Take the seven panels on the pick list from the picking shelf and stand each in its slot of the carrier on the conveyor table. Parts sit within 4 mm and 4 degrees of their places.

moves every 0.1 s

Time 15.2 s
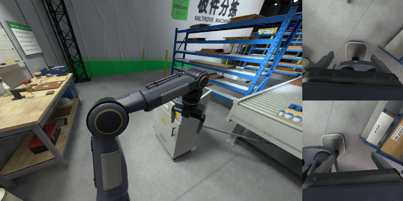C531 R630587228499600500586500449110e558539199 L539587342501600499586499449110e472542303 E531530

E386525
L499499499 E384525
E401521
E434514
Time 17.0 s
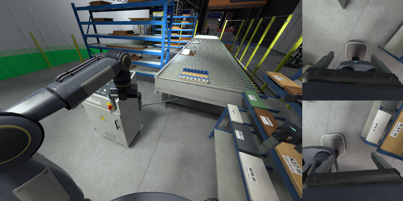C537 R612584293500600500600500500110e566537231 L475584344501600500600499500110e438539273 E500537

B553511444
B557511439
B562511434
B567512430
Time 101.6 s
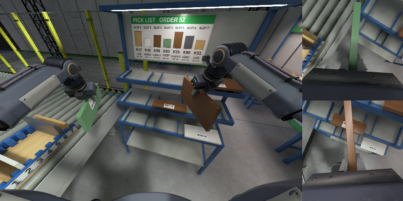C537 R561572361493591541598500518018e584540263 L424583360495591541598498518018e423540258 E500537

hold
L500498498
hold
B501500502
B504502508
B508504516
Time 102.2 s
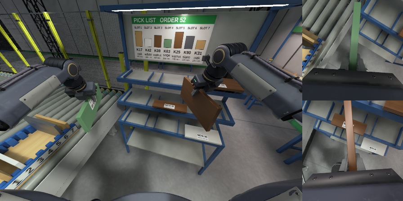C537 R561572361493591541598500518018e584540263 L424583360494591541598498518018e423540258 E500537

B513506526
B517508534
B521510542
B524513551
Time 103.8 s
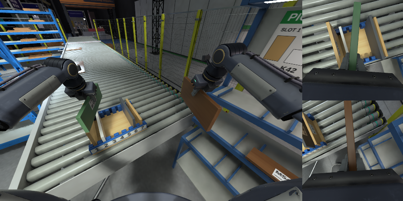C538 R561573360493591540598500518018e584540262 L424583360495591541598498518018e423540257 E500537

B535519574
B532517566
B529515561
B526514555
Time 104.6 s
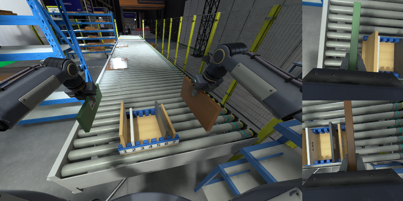C538 R561572360493591541598500518018e584540263 L424583360495591541598498518018e423540257 E500537

B507504514
hold
hold
hold
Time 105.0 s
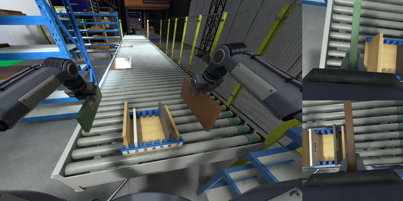C537 R561572360493591541598500518018e584540263 L424583360495591541598498518018e423540257 E500537

hold
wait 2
L500498498
hold
hold
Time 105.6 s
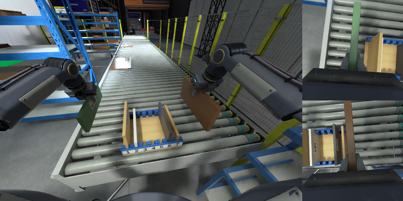C537 R561572361493591541598500518018e584540263 L424583360495591541598498518018e423540258 E500537

L501498499
L506499500
L513500501
L525501503
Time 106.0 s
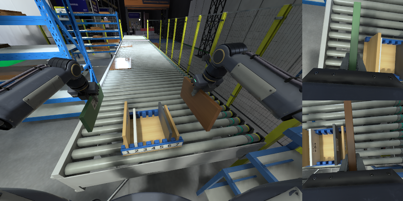C537 R561572361493591541598500518018e584540263 L428584361494591541598498518018e423540259 E500537

L535502504501501500500
L545504506
L551506507502500500500
L555507509
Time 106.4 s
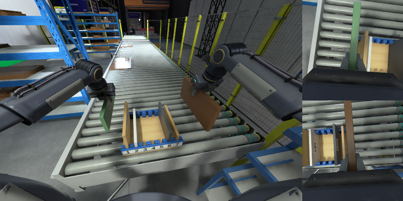C537 R561572361493591541598500518018e584540263 L447586364494590543598498518018e424541265 E500537

L553508510501501500500
L554511509501501500500
L552513507502501500500
L551517506502501500500
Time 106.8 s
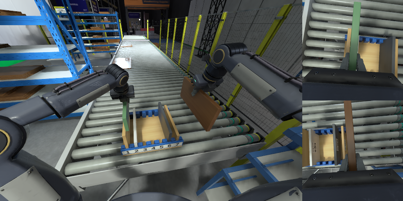C538 R561572361493591541598500518018e584540263 L470592369494589545599498517018e428542277 E500537

L550522506502501500500
L547527506502501500500
L544532505e520510531
L540536504501501500500e520511530
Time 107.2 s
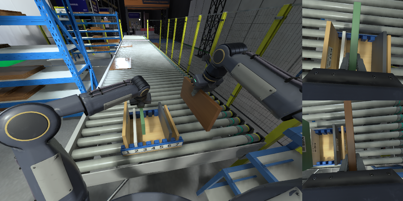C538 R561572361493591541598500518018e584540263 L490605372494588547599498516018e436545289 E500537

L534537504e520511526
L526537502501500500500e518510522
L517535501501500500500
L508526500
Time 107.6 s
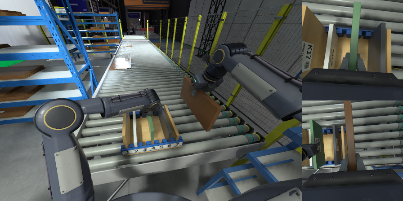C538 R561573360493591541598500518018e584540263 L500621373494587548599498516018e443550299 E500537

L503516499
L500506499
hold
hold
hold
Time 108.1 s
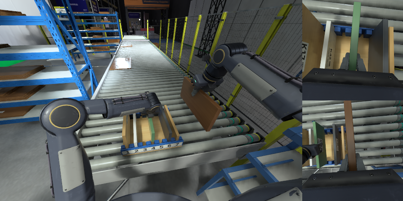C538 R561573360493591541598500518018e584540263 L500624374494588548599498516018e444551300 E500537

hold
hold
hold
L498498499
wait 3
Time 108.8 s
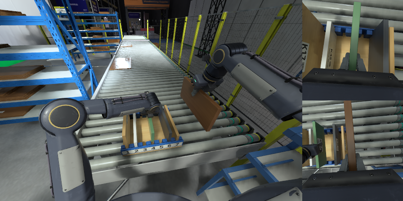C538 R561573361493591541598500518018e584540263 L500624374494588548599498516018e444551300 E500537

L501497497501500501500
L502496496
L501499496
L499505497
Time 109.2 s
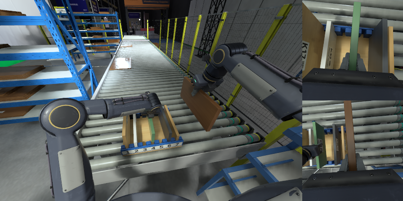C538 R561573361493591541598500518018e584540263 L501624373493587549599499516018e445550300 E500537

L498511498
L499514498
L500512496499500500500
L501508495
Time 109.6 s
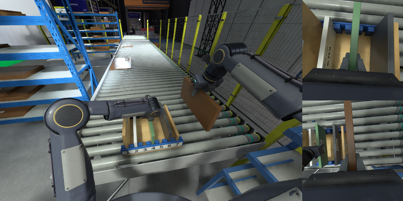C538 R561573360493591541598500518018e584540263 L501630372493587548599499516018e445551301 E500537

L500506496498500500500
L500507496497500499500
L500509496496500499500
L500511497495500499500
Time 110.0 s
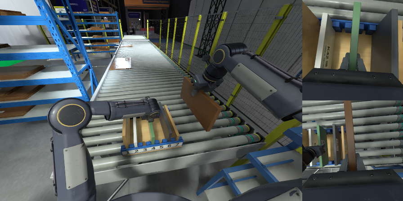C538 R561573360493591541598500518018e584540262 L501634373493588546599499516018e446552302 E500537

L500514498495500499500
L500516498496500499500
L500516498497500500500
L501514497
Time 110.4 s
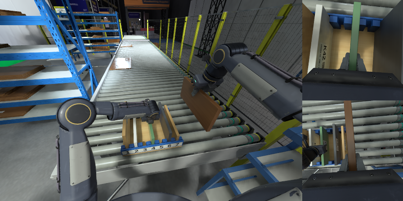C538 R561572360493591541598500518018e584540262 L500641373494590542599499516018e446555306 E500537

L501511497
L500508497e499506506
hold
hold
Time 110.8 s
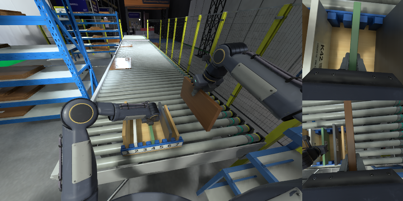C538 R561572360493591541598500518018e584540262 L501644373494591542599499516018e447557308 E500537

hold
L500499497500500500516
hold
hold
hold
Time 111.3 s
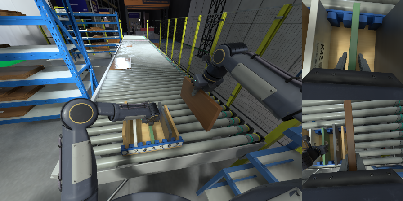C537 R561572360493591541598500518018e584540263 L501644373494591542599499516034e447557308 E500537

hold
L499496499
L499489498
L499478499
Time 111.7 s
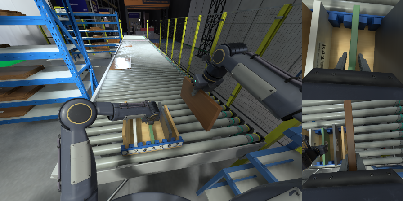C538 R561572361493591541598500518018e584540263 L501641373494591542599499516034e446556307 E500537

R498498498 L499468500
R493499499 L496457499
R486500500 L491451498
R475501503501500500500 L480451496
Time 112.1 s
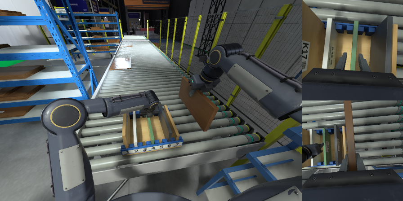C537 R557573361493591541598500518018e584540264 L498622373494591542599499516034e443551301 E500537

R464503505502500500500 L469456493
R454505505 L460461492
R449505504502500501500 L455466492e473491473
R447508503502500501500 L451471491
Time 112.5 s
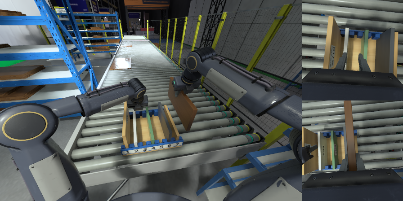C538 R538576364493590543599500517018e581540270 L481606370494591542599499516034e434546289 E500537

R447510503502500501500 L448478490
R447513504502500501500 L447482490499500500500
R449515505502500500500 L447486491
R451518506502500500500 L446489491
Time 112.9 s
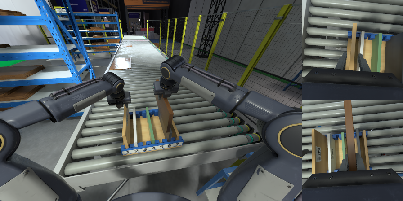C537 R516583366493589546599500517018e574541280 L459600366494591541599499516034e425543275 E500537

R451520505 L445491490
R453524504501499501500 L444494489500499500500
R458529503502499501500 L446496489
R464535503 L451498490
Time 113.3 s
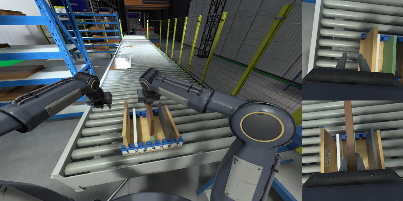C537 R497595369492587548599500517018e564544290 L436598362494591541599499517034e423541262 E500537

R469539502501500500500 L458499491
R477538501e484509518 L470499493
R486535500 L482499495
R495526499 L492499497
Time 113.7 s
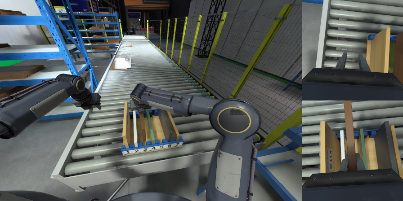C537 R488611370492587548599500517018e557547296 L424598360494591541599499517034e423540257 E500537

R499517498
R501506498
hold
hold
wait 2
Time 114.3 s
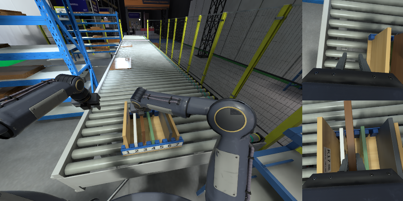C537 R487615370492587548599500517018e556548298 L424598360494591541599499517034e423540257 E500537

hold
L503499499
hold
hold
hold
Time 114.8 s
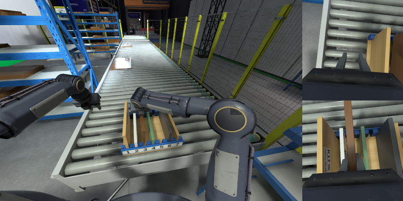C537 R488615370492587548599500517018e556548298 L424598360494591541599499517034e423540257 E500537

R502499501
R503500502
R503503502501501501500
R502506501
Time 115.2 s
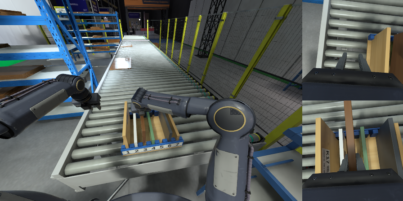C538 R488616371492587549599501516018e556548298 L424598360494591541599499517034e423540257 E500537

R501511499500500500500
R501514498
R501511497
R501508495499500500500
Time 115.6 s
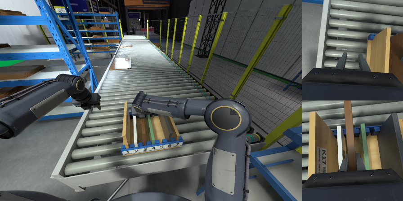C538 R488622370492587548599500516018e555549299 L424598360494591541599499517034e423540257 E500537

R501506496498500500500
R502506499498500500500
R501507501497500500500
R500509502497500499500
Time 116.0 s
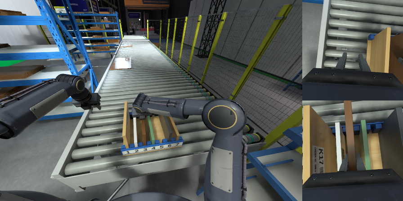C537 R488626371492589545599501516018e555550301 L424598360494591541599499517034e423540257 E500537

R500512502497500499500
R500514502498500500500
R501515501499500500500
R501513500
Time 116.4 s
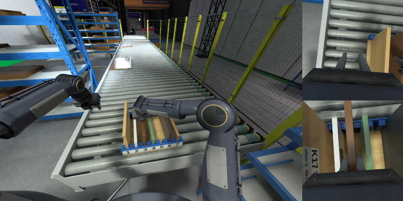C537 R488633372493591542599500517018e553553304 L424598360494591541599499517034e423540257 E500537

R501510500
R501507500
R501503499
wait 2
R500502499500500500516
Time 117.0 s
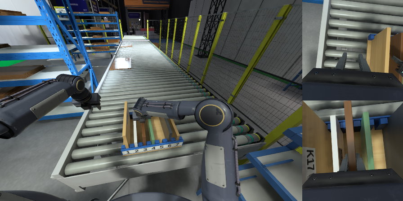C537 R488635372493591542599500516018e552554305 L424598360494591541599499517034e423540257 E500537

hold
hold
hold
R501501499
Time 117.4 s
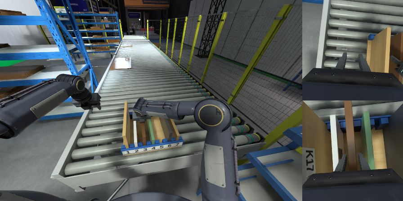C537 R488636372493591542599500516034e552554306 L424598360494591541599499517034e423540257 E500537

L501498498
R501496498
R501492499
R501483500
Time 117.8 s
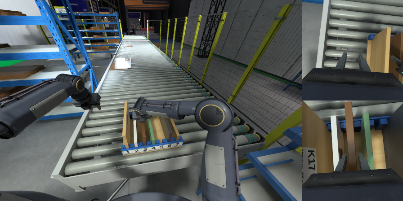C537 R488634372493591542599500517034e552554305 L424598360494591541599499517034e423540257 E500537

R501474500
R501464499e506495494
R502456499e507494492
R510453498e511492489
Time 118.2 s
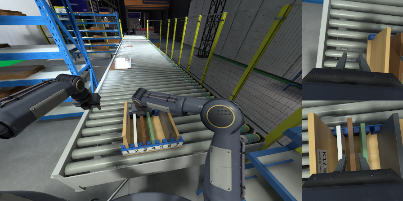C537 R488618372493591542599500517034e555551302 L424598360494591541599499517034e423540257 E500537

R521454496
R533459495
R541463493
R545470491
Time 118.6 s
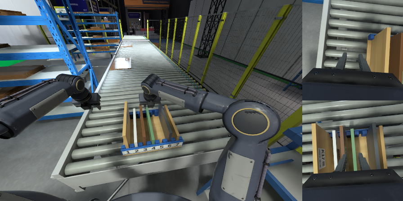C537 R503601370493591542599500517034e564546294 L424598360494591541599499517034e423540257 E500537

R547477491
R548483491500499500500
R551488490
R554493490
